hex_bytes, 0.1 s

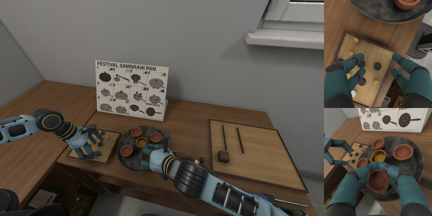R -52 466 232, -55 57 60, 83 41 37, 0, tips 19 -4 130, 19 7 130, -19 30 131, -19 -29 131. L -287 518 273, 33 94 6, 21 -1 -98, 55, tips 19 36 131, 19 -36 131, -19 -36 131, -19 36 131. Base. Head 12 45. Camera 584, 0 71 71, 100 0 0

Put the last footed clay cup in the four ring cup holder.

8008008008028197BFFFF8008008008008008008008008008008008007F47FC7FC81D8017B08B880080D8008007F38008007F380080081A800800800800800800
